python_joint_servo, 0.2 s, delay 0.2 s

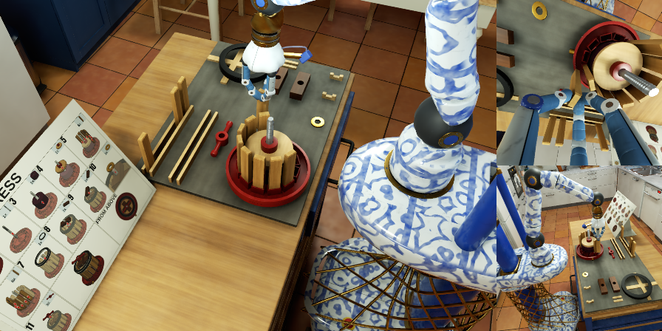R joints -23 10 -28 111 9 59 -85, 455 2 200, 2 5 -100, 23 97 6, 4, tips 0 -20 146, 5 2 146, -5 2 146. Torso joints 595. Base. Camera 205 748 938, 22 -58 -79, -94 -35 0
arm.servo_j([-0.408, 0.182, -0.487, 1.932, 0.163, 1.033, -1.492])
arm.gripper.move(0.004)
arm.move_thumb(0.000, -0.020, 0.146)
arm.move_index(0.005, 0.002, 0.146)
arm.move_middle(-0.005, 0.002, 0.146)
torso.move(0.595)
base.move(0.000, 0.000, 0.000)

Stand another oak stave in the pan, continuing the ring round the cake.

arm.servo_j([-0.435, 0.055, -0.435, 2.084, 0.089, 1.013, -1.625])
arm.gripper.move(0.024)
arm.move_thumb(0.000, 0.003, 0.133)
arm.move_index(-0.024, -0.013, 0.120)
arm.move_middle(0.025, -0.014, 0.119)
